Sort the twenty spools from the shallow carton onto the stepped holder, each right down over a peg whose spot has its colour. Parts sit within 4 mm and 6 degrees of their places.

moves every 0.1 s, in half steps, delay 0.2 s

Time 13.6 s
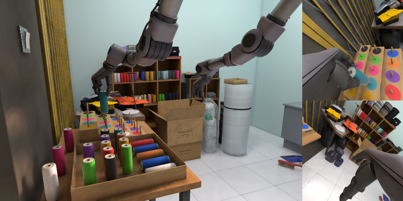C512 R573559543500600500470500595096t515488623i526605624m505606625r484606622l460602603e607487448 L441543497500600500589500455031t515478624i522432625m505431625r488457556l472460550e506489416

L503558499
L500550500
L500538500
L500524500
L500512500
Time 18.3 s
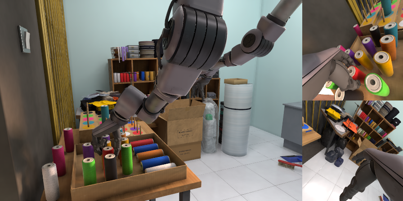C512 R573559543500600500470500595096t515488623i526605624m505606625r484606622l460602603e607487448 L463579410500600500595500468039t515481624i523427625m505427626r489460566l473462559e521493338

L498432499500502500500t501494498i500505499m500506498r500500498l500500499
L498406499t501486496i499507498m500508496r500500497l500500497
L499394502500502500500t501484496i499508498m500508497
L500396507498504499500t501483496i499508498m500509497r500500497l500500498
L500408528498504499500r500500497l500500498
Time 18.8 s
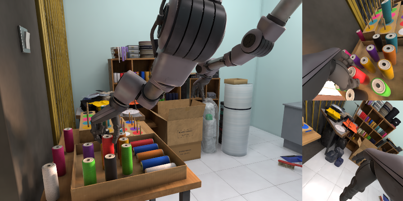C512 R573559543500600500470500595096t515488623i526605624m505606625r484606622l460602603e607487448 L463565410500600500594500467032t515478624i522431625m505431625r489460564l473462558e517488331

L498424555500504500500l500500498
L498448582500504500500r500500497l500500498
L499466601500504500500
L500482611500504500500r500499497l500499498
L500494611500504500500
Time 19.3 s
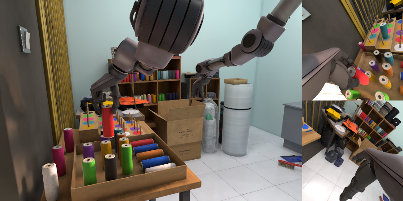C512 R573559543500600500470500595096t515488623i526605624m505606625r484606622l460602603e607487448 L463542424500600500593500463032t515477624i522431625m505431625r489460559l473462554e512491339

L499502610500504500500
L499506610500504500500t502484497r500499499l500499498
L499506613500504500500
L500506611
L500508611501504503500
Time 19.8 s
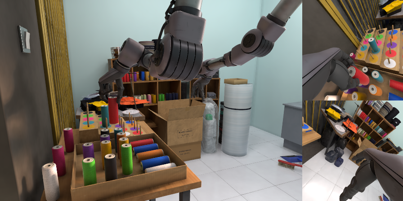C512 R573559543500600500470500595096t515488623i526605624m505606625r484606622l460602603e607487448 L462541451501600500592499460032t515477624i522431625m505431625r488458557l473461552e518501367

L500508611502504501500
L499508610502504501500
L498508607502504501500
L500512604
L499514597500502500500
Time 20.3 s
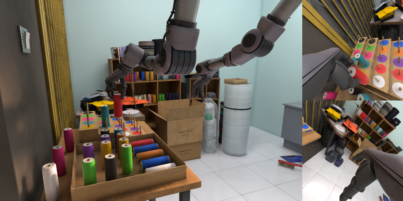C512 R573559543500600500470500595096t515488623i526605624m505606625r484606622l460602603e607487448 L462543482500600500590500457031t515477624i522431625m505431625r488458557l472460551e521499398

L499520566
L499524530
L500520507
hold
hold
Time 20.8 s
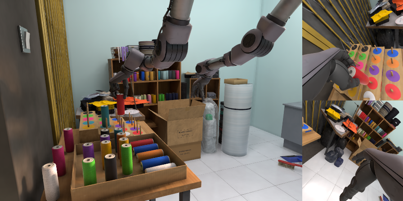C512 R573559543500600500470500595096t515488623i526605624m505606625r484606622l460602603e607487448 L462548503500600499589499455031t515477624i522431625m505431625r488458557l472460551e520491419

hold
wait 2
L498500499
hold
L498500499
hold
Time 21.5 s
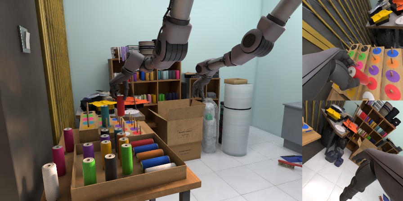C512 R573559543500600500470500595096t515488623i526605624m505606625r484606622l460602603e607487448 L462549503500600500589500455031t515477624i522431625m505431625r488458557l472460551e520491419

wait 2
L500518500
L500536500501500498500
L500552500
L499558502
L499558502
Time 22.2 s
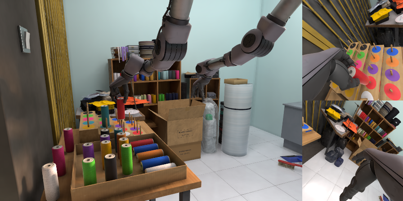C512 R573559543500600500470500595096t515488623i526605624m505606625r484606622l460602603e607487448 L462554503501600500589499455031t515477624i522431625m505431625r488458557l472460551e519490420

L500550500
L500536500
L500524500
L500512500
hold
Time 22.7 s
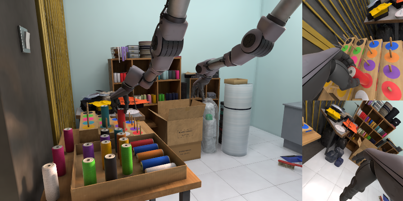C512 R573559543500600500470500595096t515488623i526605624m505606625r484606622l460602603e607487448 L462567503501600500589499455031t515477624i522431625m505431625r488458557l472460551e517487425

hold
Lt501487497i500506499m500506499r500499499
L500500500t500496500i500502500m500502500r500500499
L500498500t500501500i500499500m500500499r500501500
L500496500m500500499r500501501
L501484498i500499500m500499500
L500468500t500501500i500499500m500499500
L500446500t500503500i500497500m500497500
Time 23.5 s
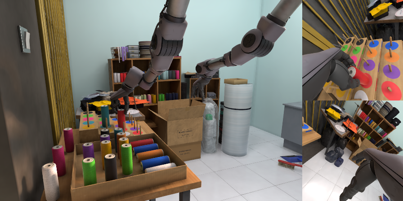C512 R573559543500600500470500595096t515488623i526605624m505606625r484606622l460602603e607487448 L462567503501600500589499455035t515480624i523430625m505429625r488458556l472460551e517487425

L499430497t500506500i501494500m500493500r500501503l500501502
L503440479498498499500t500508500i501490500m500490500r500501505l500501504
L509462457498496499500t500510500i501488500m500489500r500501506l500501505
L512486428499496502500t500510500i501488500m500489500r500501505l500501505
L515506407499496502500t500510500i501489500m500490500r500501504l500501504
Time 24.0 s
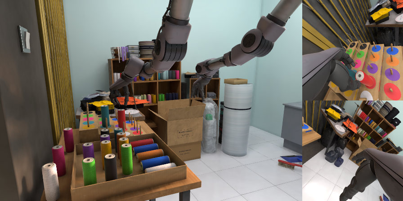C512 R573559543500600500470500595096t515488623i526605624m505606625r484606622l460602603e607487448 L462554501501600500590499456047t515485624i523423625m505422625r488459559l473461553e520491418

L515520398498494499500m500493500l500501503
L515524398500494500500
L515524398500494500500l500500501
L516526396r500500501
L514526400500496500500
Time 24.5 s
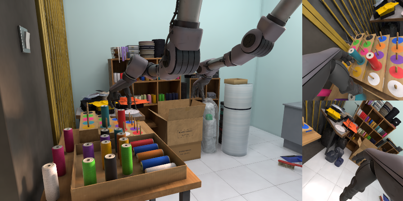C512 R573559543500600500470500595096t515488623i526605624m505606625r484606622l460602603e607487448 L466555478500600500592500460074t515498625i525408625m505408625r489460565l473463559e525501394

L514526400499494502500
L516526396497494501500
L517526399500494500500
L515528407
L514530411500496500500
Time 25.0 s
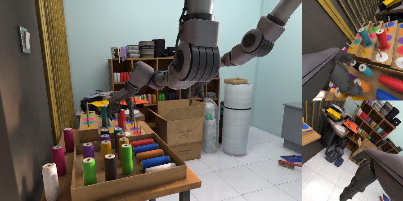C512 R573559543500600500470500595096t515488623i526605624m505606625r484606622l460602603e607487448 L471562449500600500593500465075t514498624i525408625m505408625r489460566l473463559e530502367

L509530441
L504528472
L501518491
hold
hold
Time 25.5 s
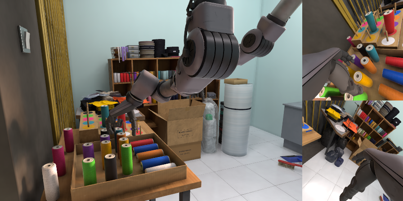C512 R573559543500600500470500595096t515488623i526605624m505606625r484606622l460602603e607487448 L474570430500600500594500467075t514498624i525408625m505408625r489460566l473463559e532499351

L500500500
L500504500t501499500i500503500m500502500
L502520501t501495500i499506500m500505500
L502536501t500492500i499509500m500509500
L502540501t500490500i499510500m500510500
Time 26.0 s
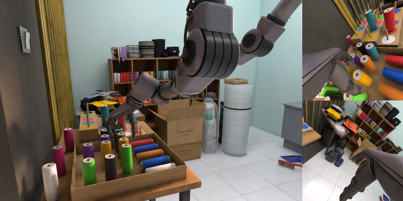C512 R573559543500600500470500595096t515488623i526605624m505606625r484606622l460602603e607487448 L474572430500600500594500467071t515497624i524411625m505410625r489460566l473463559e532499352

L500534500t500489500i499511500m500511500
L499518502t500489500i499511500m500511500
L500508500t500490500i499511500m500511500
L501502498t500490500i500505500m500507500
L501498498t500495500i500505500m500505500
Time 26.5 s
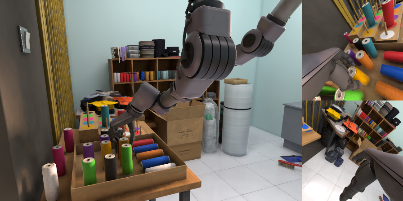C512 R573559543500600500470500595096t515488623i526605624m505606625r484606622l460602603e607487448 L474579430500600500594500467038t515481625i523428625m505427625r489460566l473463559e532500354

L500484500t500499499i500502499m500501499
L500468500t501493498i500505499m500504498r500499498l500500499
L500442500t501485496i499507498m500507497r500500497l500500497
L499418502t501483496i499508498r500500497
L499406502t501483496i499509498m500508498r500500497l500500497
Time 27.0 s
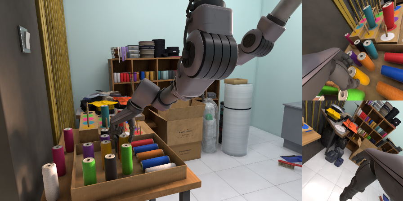C512 R573559543500600500470500595096t515488623i526605624m505606625r484606622l460602603e607487448 L474574430500600500594500467033t515479624i523430625m505430625r489460565l473462559e532499353

L499402502r500500497l500500498
L494406510r500500497l500500498
L485416526r500500497l500500498
L473428551
L463446568r500499497l500499498
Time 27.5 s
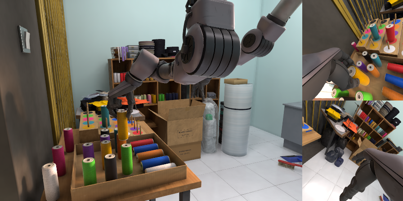C512 R573559543500600500470500595096t515488623i526605624m505606625r484606622l460602603e607487448 L473549431500600501594500467032t515478624i522431625m505431625r489460560l473462555e531498348

L457464582
L453478586
L451490589r500499499l500499499
L452494590
L453496589500500500500
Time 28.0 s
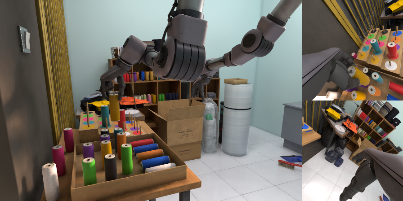C512 R573559543500600500470500595096t515488623i526605624m505606625r484606622l460602603e607487448 L462538452500600500594500467032t515478624i522431625m505431625r488459557l473462552e520501367

L452500590r500499499l500499499
L455504585
L462508573
L476516546
L488520525
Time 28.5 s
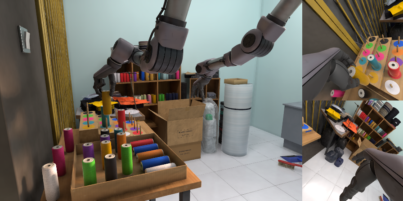C512 R573559543500600500470500595096t515488623i526605624m505606625r484606622l460602603e607487448 L449538475501600500594499467032t515478624i522431625m505431625r488457555l472460551e512499393

L496516507
L500506500
hold
hold
L502518501502500501500
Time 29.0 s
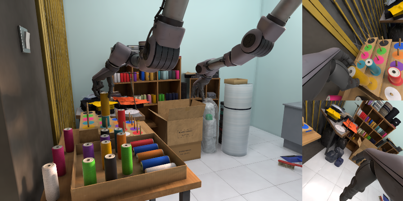C512 R573559543500600500470500595096t515488623i526605624m505606625r484606622l460602603e607487448 L446541480500600500594500467032t515478624i522431625m505431625r488457555l472460551e510496401

L501536503
L500552500t503484496
L500558500
L500558500
L500554500
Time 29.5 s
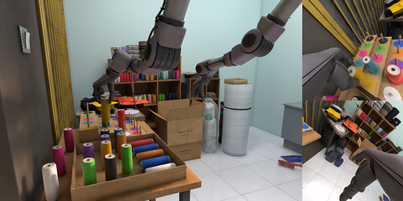C512 R573559543500600500470500595096t515488623i526605624m505606625r484606622l460602603e607487448 L446550480500600500594500467032t515478624i522431625m505431625r488457555l472460551e511497401

L500538500
L500524500
L500512500t500484497
hold
hold
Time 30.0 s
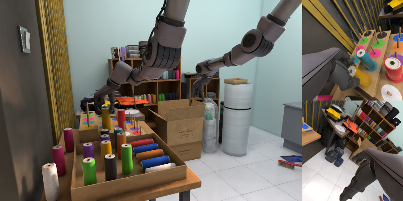C512 R573559543500600500470500595096t515488623i526605624m505606625r484606622l460602603e607487448 L446561480500600501594500467032t516478624i522431625m505431625r488457555l472460551e512496403

hold
Lt501488497i500507498m500506498
L500500500t500496499i500502499m500502499
L500498500t500501500i500499500m500499500
L500496500
L500484500i500499500m500499500
L499468497t500501500i500499500m500499500
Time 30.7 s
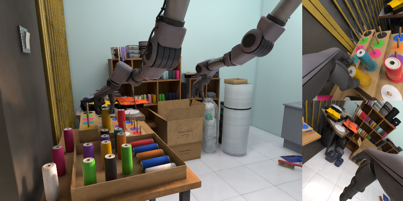C512 R573559543500600500470500595096t515488623i526605624m505606625r484606622l460602603e607487448 L447561480500600501594500467034t515479624i523430625m505430625r488457555l472460551e512496403

L502452489t500503500i500497500m500497500
L505444475500502500500t500506500i501493500m500493500r500501503l500501502
L510462448500504500500t500508500i501490500m500490500r500501505l501502505
L515484423500504500500t500510500i501489500m500489500r500501505l501502506
L517508406498506499500t500511500i501489500m500489500r500501506l500501505
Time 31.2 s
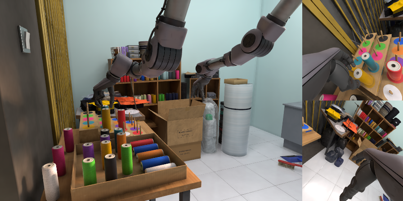C512 R573559543500600500470500595096t515488623i526605624m505606625r484606622l460602603e607487448 L447551478499600501594501467042t515483624i523426625m505426625r488458556l472460551e512498398

L518526402498508499500t500510500i501490500m500490500r500501505l500500504
L518536402498508499500m500493500r500501504
L519540403500506500500
L519542403501506498500
L517544403499506497500r500500501
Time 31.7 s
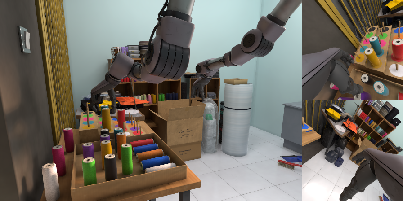C512 R573559543500600500470500595096t515488623i526605624m505606625r484606622l460602603e607487448 L452553453499600500592501461073t515497624i524410625m505409625r489460565l473462559e513500370

L517546406498506499500
L517546415500506500500
L511544442
L504536470500502500500
L502520492
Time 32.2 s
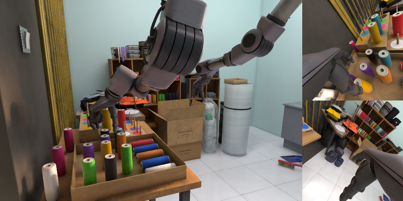C512 R573559543500600500470500595096t515488623i526605624m505606625r484606622l460602603e607487448 L457565428500600500590500456075t515498624i525409625m505408625r489460566l473462559e514495346

hold
hold
hold
L499520502t500496500i500505500m500504500
L499538502t500493500i499508500m500507500
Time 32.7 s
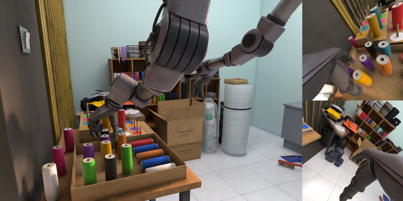C512 R573559543500600500470500595096t515488623i526605624m505606625r484606622l460602603e607487448 L458570424500600500589500455075t515498624i525409625m505408625r489460566l473462559e515494344

L502540501t500490500i499511500m500510500
L503534499t500489500i499511500m500510500
L500518500t500489500i499511500m500511500
L500506500t500490500i499510500m500511500
Lt500490500m500511500
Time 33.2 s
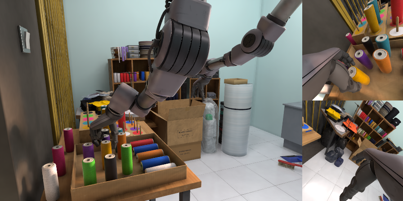C512 R573559543500600500470500595096t515488623i526605624m505606625r484606622l460602603e607487448 L458579424500600500589500455050t515487624i523422625m505420625r489460566l473462559e517496348

L500498500t500491500i500504500m500505500
L500482500t500502500i500499500m500505500
L500462500t501496499i500503500m500503499r500500499
L498430499t501489497i499506499m500506498r500500497l500500498
L497404501t501483496i499507498m500506497
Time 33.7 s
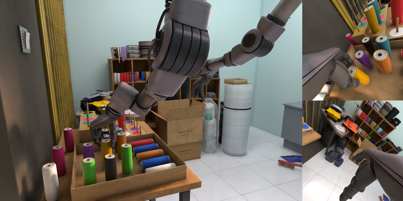C512 R573559543500600500470500595096t515488623i526605624m505606625r484606622l460602603e607487448 L458577424500600500589500455035t515480625i523429625m505431626r489460566l473462559e517496348

L494394506t501484496i499507498m500507497r500500497l500500497
L490394517r500500497
L477404540l500500498
L462418561r500500497l500500498
L451436580l500500498
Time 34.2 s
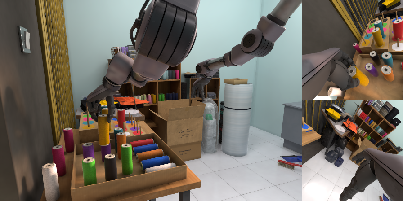C512 R573559543500600500470500595096t515488623i526605624m505606625r484606622l460602603e607487448 L456551426500600500589500455031t515477624i522431625m505431625r489460561l473462556e509490339

L445452586r500499497l500499498
L443462590
L442468591r500499498l500499498
L444474592
L443476594
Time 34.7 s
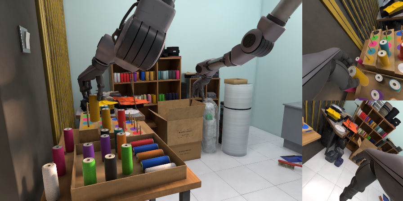C512 R573559543500600500470500595096t515488623i526605624m505606625r484606622l460602603e607487448 L442536448500600500589500455031t515477624i522431625m505431625r488459558l473461553e496492358

L445480591r500499499l500499499
L452486579
L467502553
L482514527
L494516506
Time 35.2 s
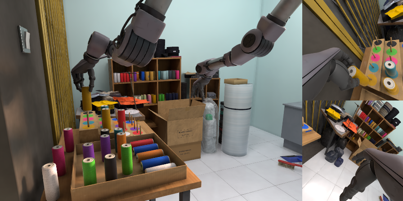C512 R573559543500600500470500595096t515488623i526605624m505606625r484606622l460602603e607487448 L427532473501600500589499455031t515477624i522431625m505431625r488458556l472460551e492491392

hold
hold
L500500500
L500502500
L500516500505500499500
L500534500508500498500
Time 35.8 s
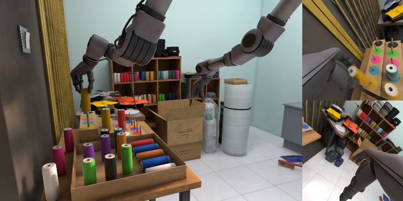C512 R573559543500600500470500595096t515488623i526605624m505606625r484606622l460602603e607487448 L426534474500600500589500455031t515477624i522431625m505431625r488458556l472460551e493491394

L501552498505500499500
L500558500
L500556500
L500550500
L500540500
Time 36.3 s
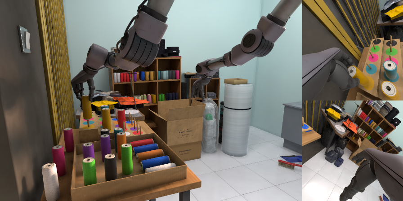C512 R573559543500600500470500595096t515488623i526605624m505606625r484606622l460602603e607487448 L426544474501600504589501455031t515477624i522431625m505431625r488458556l472460551e495492393

L500526500502500501500
hold
hold
L500502500
hold
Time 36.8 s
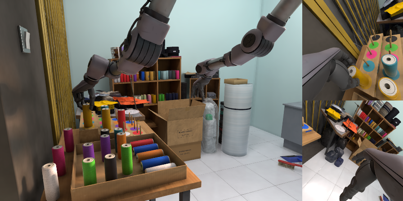C512 R573559543500600500470500595096t515488623i526605624m505606625r484606622l460602603e607487448 L426553474501600505589501455031t515477624i522431625m505431625r488458556l472460551e497492396

Lt500489498i500506499m500506498
Lt500496500i500502500m500502500
L500500500t500501500i500499500m500499500
hold
L500496500i500499500m500499500
L500484500t501500500i500499500m500499500
